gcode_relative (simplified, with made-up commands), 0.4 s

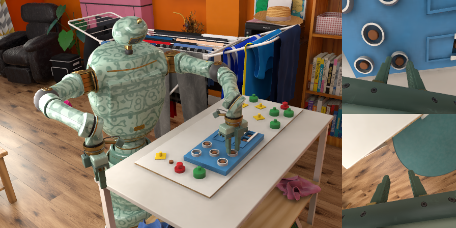R 643 -360 106, 0 0 -100, 100 -1 0, 41. L 682 180 57, 0 0 -100, -1 100 0, 33. Base. Camera 1589 -588 786, -79 43 -43, 50 86 -6

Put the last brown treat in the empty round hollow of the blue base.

T2 G91 G1 X-2.3 Y-3.7 Z14.1
